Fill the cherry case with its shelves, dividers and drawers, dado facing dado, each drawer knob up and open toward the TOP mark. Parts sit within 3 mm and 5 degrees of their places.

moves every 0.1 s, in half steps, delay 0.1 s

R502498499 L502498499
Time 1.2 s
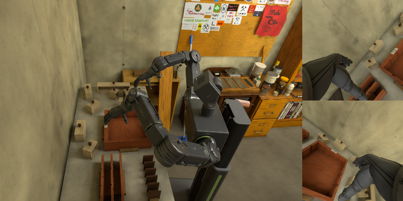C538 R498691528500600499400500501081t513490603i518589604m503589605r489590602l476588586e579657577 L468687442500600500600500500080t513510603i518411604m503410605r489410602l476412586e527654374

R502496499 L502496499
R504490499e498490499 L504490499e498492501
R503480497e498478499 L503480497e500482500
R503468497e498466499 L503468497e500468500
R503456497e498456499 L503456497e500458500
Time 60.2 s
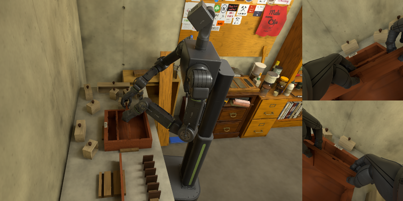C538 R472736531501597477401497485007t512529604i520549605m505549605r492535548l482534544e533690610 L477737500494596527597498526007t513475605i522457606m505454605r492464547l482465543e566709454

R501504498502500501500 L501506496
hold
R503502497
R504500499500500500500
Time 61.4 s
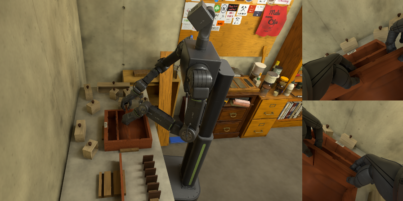C538 R472743530500598479401497485007t512529604i520549605m505549605r492535548l482534543e533692608 L476743499493596528597499525006t513475604i522456606m505454605r492464547l482465543e567709454

R501548502 L502546499
R502544499t500511496i499494498m500494497r500501499l500501499 L502542499t502484495i496510496m500504498
R502534499t500504499i500498499m500498499r500501500l500500499 L502534499t501495499i498504499m500502499
R502526499t500499500i500501500m500501500r500499500l500500501 L502526499t500501500i500499500m500499500
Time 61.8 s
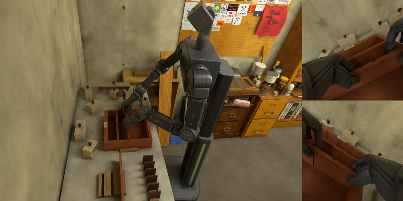C538 R472752530500598479401496485008t512528604i520549605m505549605r492535547l482535543e535694606 L477752499493596528597499525007t513475605i522456606m505454605r492464547l482465543e568710455

R502516501t500499500i500502500m500502500r500499500l500499501 L502516499t500501500i500499500m500499500
Rt500499500i500502500m500502500 Lt500501500i501496501m500498500
Rt500498500i500503500m500503500 Lt500501500i501495501m500497500
R502498499t500495500i500506500m500506500r500500501l501500501 Lt500504499i500492499m500493500r500500501l500501501
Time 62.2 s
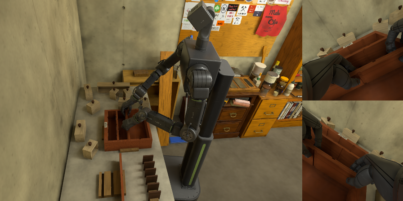C538 R472754530500598479401496485012t512527605i520551605m505551605r492534548l481534544e535695606 L476754499493596528597499525011t513478605i522454607m505452605r492464547l482465543e569710455

Rt500491500i500509500m500509500r500500503l501499502 Lt500509499i500485499m500488500r500501504l501502502
Rl501499504 Lt500507500i499486499m500489500r500501503l500501503
Rr500499505 Lt500503500i499490499r500501505l500501503
Rl500500503 Lt500498501r500501504l500500505
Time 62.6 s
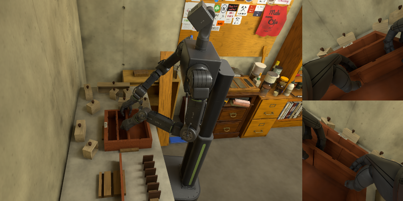C538 R472754530500598479401496485029t512519605i520560605m505560605r492534550l482533547e535695606 L477754499493596528597499525031t513485604i521440606m505441605r492465550l482467545e569710455

Rr500500504l500500502 Lt500497500i499500500r500501504
Rr500500502
Rl500500501 Lr500500502l500500501
Rr500500501l500500501
R502484499 L502484499r499500502
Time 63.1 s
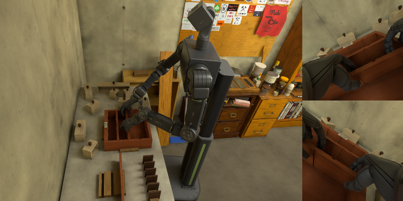C538 R472754530500598479401496485031t512518605i520560605m505561605r492533555l482533549e535695606 L477754499493596528597499525030t513482604i520439606m505439605r492466554l482467550e569710455

R501458498 L502456499
R501428498 L502426499e490498488
R501404498 L500402500e484498488
R504402499 L502400499r500500499e479498492
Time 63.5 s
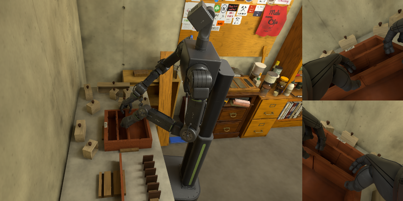C538 R472746530499598479401496485031t512518605i520560605m505561605r492534555l482533550e534693607 L477747499493596528597499525030t513482604i520439606m505439605r491467556l482467550e568710454

R504412499 L502410499e480498498
R502436499 L504436499e483498499
R502462499 L502464499
hold
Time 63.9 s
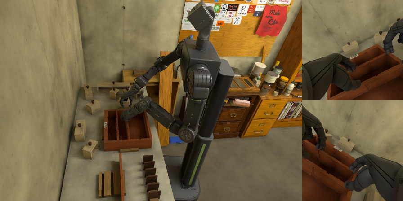C538 R472732530499598479401496485031t512518605i520560605m505561605r492534555l482533550e531689610 L477732499493596528597499525030t513482604i520440606m505439605r491467555l482467550e565709453

hold
hold
L504500499
L501506483498500499500
L497522442492502494500e506496477
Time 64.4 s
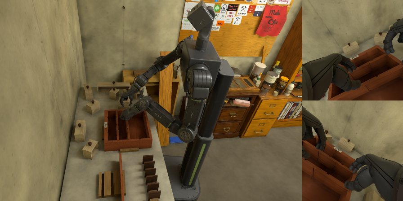C538 R472732530500598479401496485031t512518605i520560605m505561605r492534555l482533550e531689610 L477732499493596528597499525030t513482604i520440606m505439605r491467555l482467550e565709453

L493542379486504488500e511490455
L492556308478508484500e521480431
L497550246474508483500e527470410
L504526208473508487500e530458399
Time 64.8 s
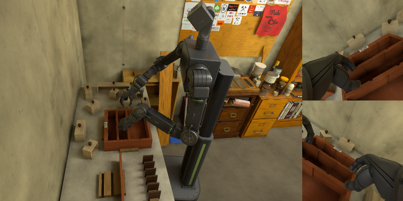C538 R472732530500598478401496485031t512518605i520560605m505561605r492534555l482533550e531689610 L475739478501598520597495522030t513482604i520440606m505439605r491467555l482467550e567708446

L509492198475508495500e530452397
L513460216476508503500e527448404
L513442260480506508500e522450420
L511442323482504510500e516460441
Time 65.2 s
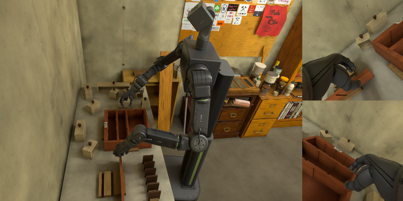C538 R472732530500598479401496485031t512518605i520560605m505561605r492534555l482533550e531689610 L476739428504600507598494518030t513482604i520439606m505439605r491467555l482467550e572700429

L508456395488502508500e509474466
hold
L502490487
hold
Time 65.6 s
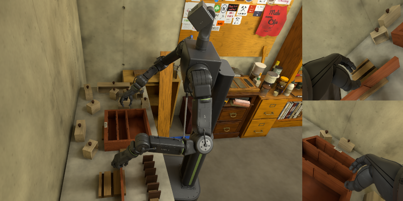C538 R472732530500598479401496485031t512518605i520560605m505561605r492534555l482533550e531689610 L477732410500600501599500517030t513482604i520440606m505439605r491467555l482467550e574695422

hold
hold
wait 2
L502498506
hold
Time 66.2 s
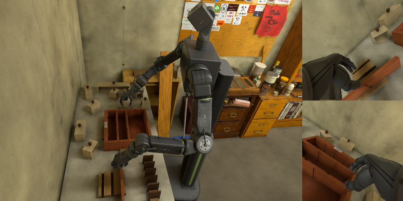C538 R472732530500598479401496485031t512518605i520560605m505561605r492534555l482533550e531689610 L477732410500600500599500517030t513482604i520440606m505439605r491467555l482467550e574695422

hold
hold
hold
R523476506498500499500 L502516501
R545450510495498497500 L502534499
